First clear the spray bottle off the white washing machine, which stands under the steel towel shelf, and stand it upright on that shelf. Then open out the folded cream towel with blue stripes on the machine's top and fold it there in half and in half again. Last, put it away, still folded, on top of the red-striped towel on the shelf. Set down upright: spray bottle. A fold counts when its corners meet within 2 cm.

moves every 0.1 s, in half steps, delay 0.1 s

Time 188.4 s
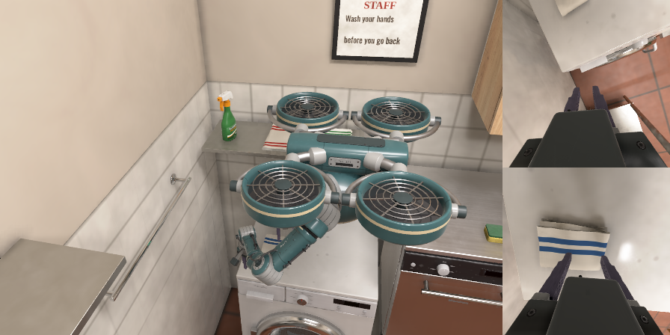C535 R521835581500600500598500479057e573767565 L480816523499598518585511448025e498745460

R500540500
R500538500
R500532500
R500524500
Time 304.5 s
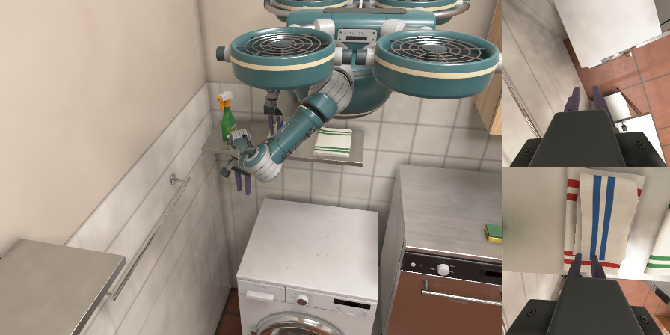C535 R512724628502600504597499476013e560665599 L480717523499598518585511448025e498646460

R501520498
R501518498
R500516500
R500514500
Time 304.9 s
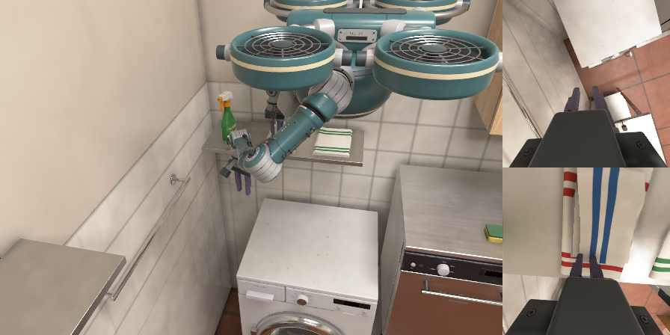C535 R512727628501600503597500476013e560665598 L480717523499598518585511448025e498646460

R500510500
R500506500
hold
hold
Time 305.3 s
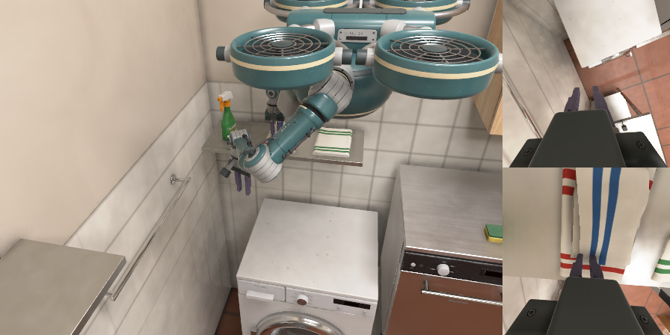C535 R512729628501600503597499476013e559665598 L480717523499598518585511448025e498646460

hold
R500492500
R500482500
R502468505
R505462516500500500504
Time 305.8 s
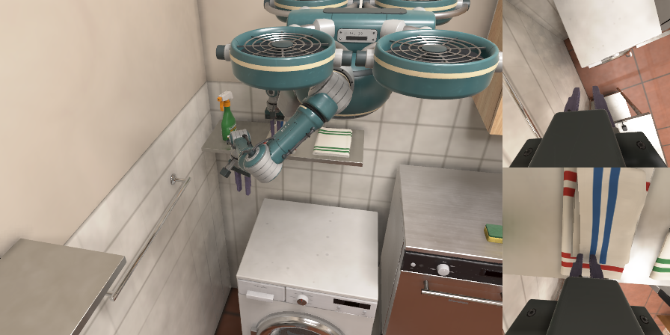C535 R512725628501600503597500476013e560665599 L480717523499598518585511448025e498646460

R511466542503500499500
R519474570503500499508
R525480584503500499500
R527484588503500499503
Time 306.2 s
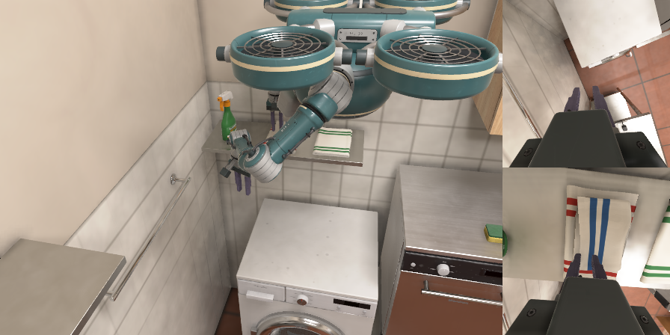C535 R515720638501600504597500476021e560663603 L480717523499598519585511448025e498646460

R523490583503500499500
R521494578503500499500
R515508556
R510522535500500500500
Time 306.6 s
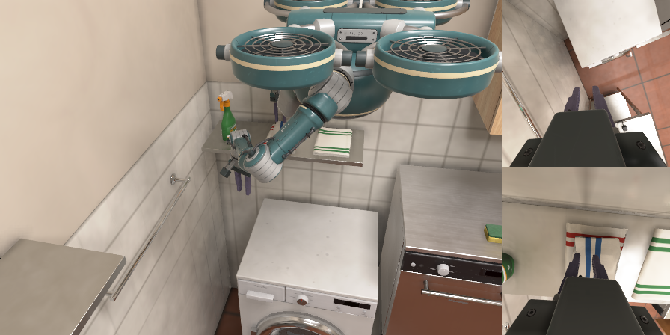C535 R520719655502600505597500476024e558656613 L480717523499598519585511448025e498646460

R507528517
R502526508
R501524503
R499522502
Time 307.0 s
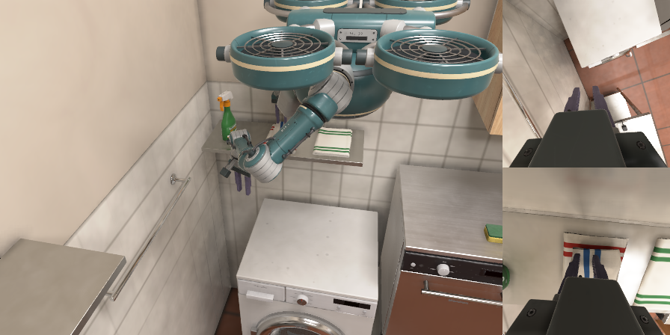C535 R521724657502600505597499476024e556655614 L480717523499598518585511448025e498646460

R501520503
R501520503
R500516500
R500512500
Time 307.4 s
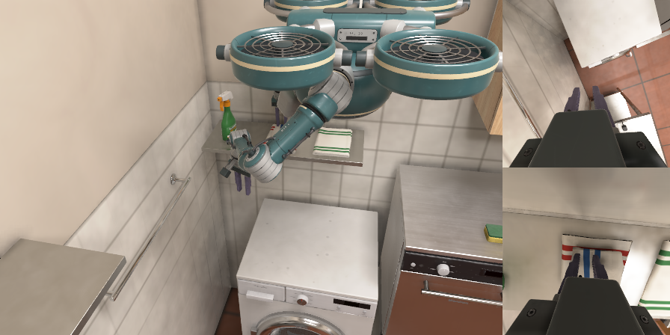C535 R520728658502600505597499476024e554655614 L480717523499598518585511448025e498646460

R500508500
hold
hold
R501492498
R501482498500500500503
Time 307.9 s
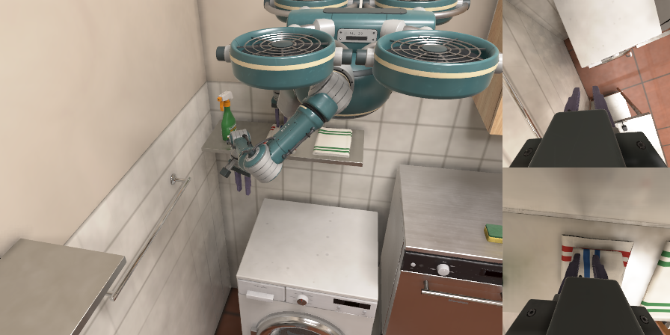C535 R520729658502600505597500476024e554655614 L480717523499598518585511448025e498646460

R499468497500500500503
R493460492498500499514
R476462478500502491500
R458472461502502480523
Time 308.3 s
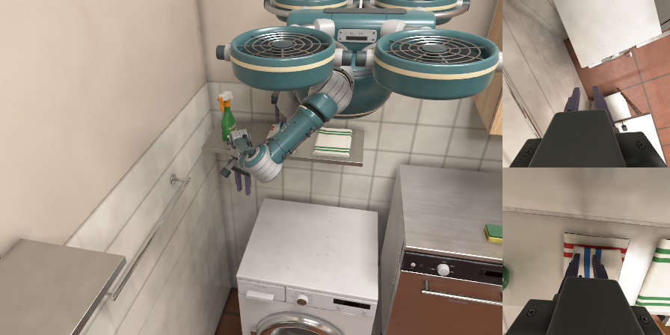C535 R520723657502600505597499476027e556655614 L480717523499598518585511448025e498646460

R445480450503502474500
R445484450503502474511
R453486456504502480500
R465490467503502486500
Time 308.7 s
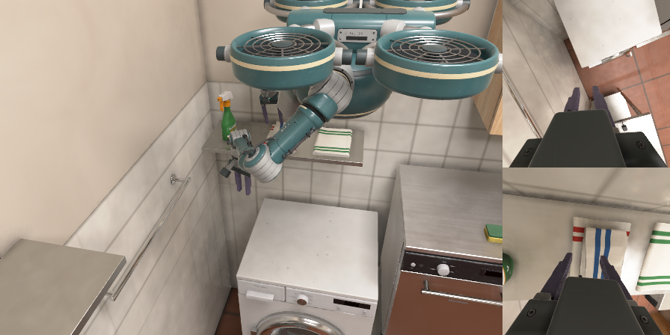C535 R511718648517598507596485475056e544654611 L480717523499598518585511448025e498646460

R482496483
R492498493499500497500
R500500500
hold
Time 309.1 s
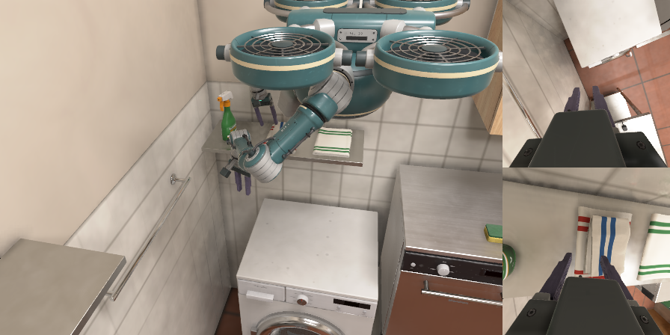C535 R506717644524597508594479474056e538652609 L480717523499598518585511448025e498646460

hold
R497494485499500502503
R491488466495500504510
R486484442493498508500
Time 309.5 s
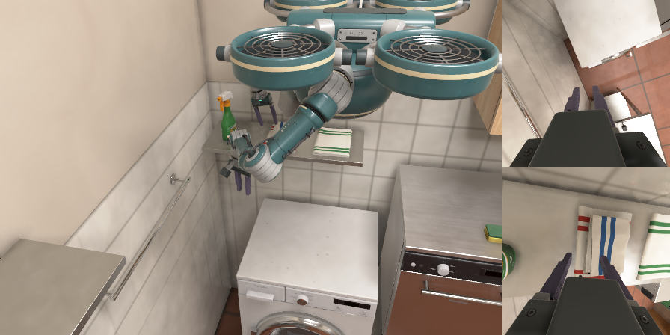C535 R506717643523597508594479474056e538652608 L480717523499598518585511448025e498646460

R481482426492498510512e521526475
R475484416491500509500e512524470
R469490415492500507504
R464496412491500504500
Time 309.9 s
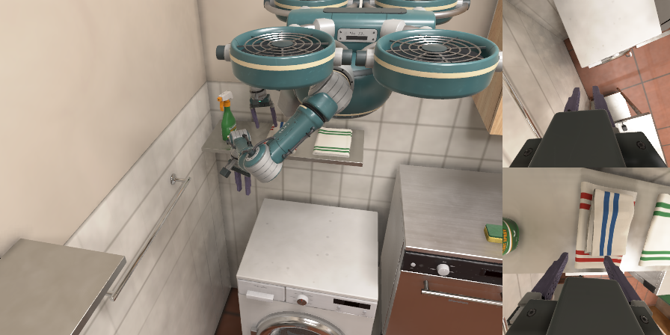C535 R502713628517599503596484475074e541658602 L480717523499598518585511448025e498646460

R461498413494500503504
R459498412495500502500
R462498415495500502500
R466500429495500502500
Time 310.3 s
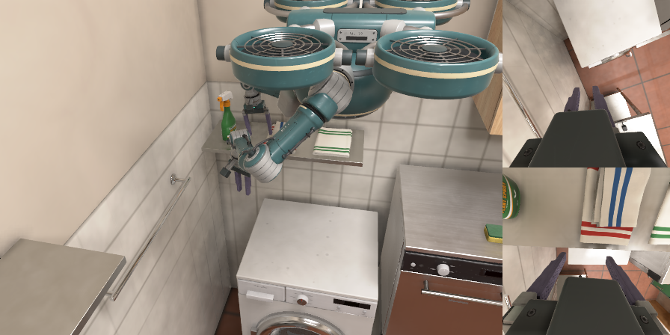C535 R495712612515599499596485476079e538660595 L480717523499598518585511448025e498646460

R476500448495500502500
R486500472
hold
hold
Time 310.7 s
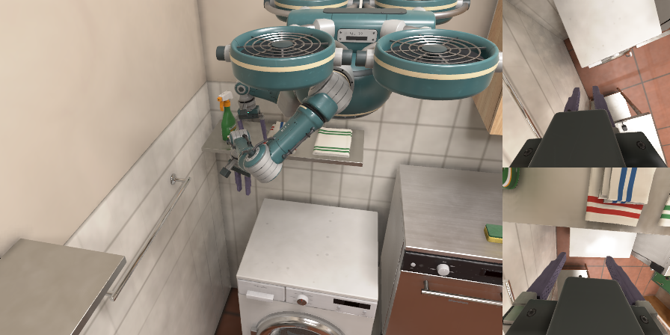C535 R490712601514599497596485476079e535659589 L480717523499598518585511448025e498646460

hold
hold
hold
hold
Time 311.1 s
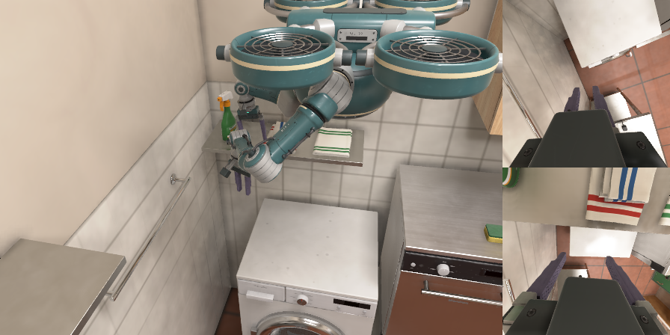C535 R490712601514599496596485477079e535659589 L480717523499598518585511448025e498646460

hold
hold
hold
hold
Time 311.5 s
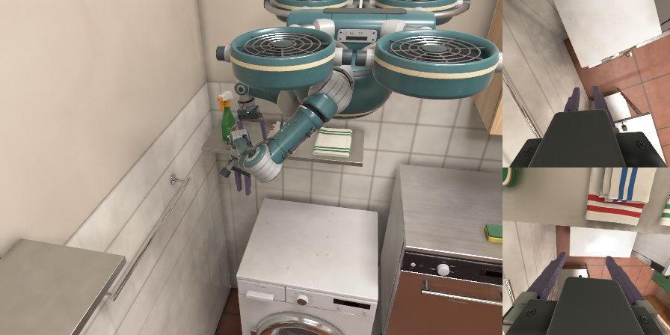C535 R490712601514599496596485477079e535659589 L480717523499598518585511448025e498646460

done
